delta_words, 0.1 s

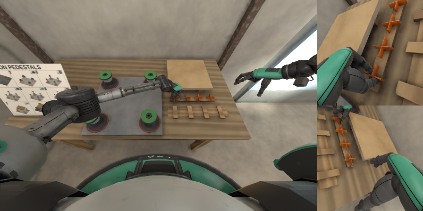R 465 422 367, 0 100 0, -71 0 71, 96, tips 15 -12 123, 24 106 124, 6 106 126, -10 40 66, -21 39 59. L 106 565 415, -1 100 0, -70 0 -71, 0, tips 15 -36 124, 16 -59 126, 6 -44 66, -10 -41 59, -21 -41 54. Base. Head 0 55. Camera 578, 0 85 53, 100 0 0

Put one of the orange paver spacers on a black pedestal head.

R right 0t500501500i500500500m500500500r500500499l500500500 L right 0 close 1t501493498i501507498m500499499r499499499l500500499
